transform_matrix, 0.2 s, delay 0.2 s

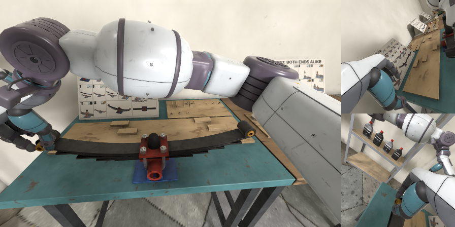R 536 312 153, 10 5 -99, 2 100 5, 10, tips 21 34 154, 24 75 156, 9 54 92. L 711 493 185, 17 -20 -97, -63 73 -26, 57, tips 21 -19 153, 30 -97 155, 6 -96 155. Base. Head -4 31. Camera 270 -6 392, 85 -6 -52, -7 -100 0
right matrix: -0.995 0.023 0.102 0.536 0.028 0.998 0.047 0.312 -0.101 0.050 -0.994 0.153; gripper: 0.010; thumb: 0.021 0.034 0.154; index: 0.024 0.075 0.156; middle: 0.009 0.054 0.092
left matrix: -0.758 -0.629 0.171 0.711 -0.652 0.732 -0.199 0.493 0.000 -0.262 -0.965 0.185; gripper: 0.057; thumb: 0.021 -0.019 0.153; index: 0.030 -0.097 0.155; middle: 0.006 -0.096 0.155
base: 0.000 0.000 0.000
head: -0.070 0.542

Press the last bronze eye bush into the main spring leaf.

right matrix: -0.994 0.024 0.102 0.536 0.029 0.999 0.046 0.311 -0.101 0.048 -0.994 0.152; gripper: 0.000; thumb: 0.022 0.040 0.153; index: 0.025 0.065 0.155; middle: 0.008 0.054 0.091
left matrix: -0.758 -0.629 0.170 0.711 -0.652 0.732 -0.198 0.493 0.000 -0.261 -0.965 0.185
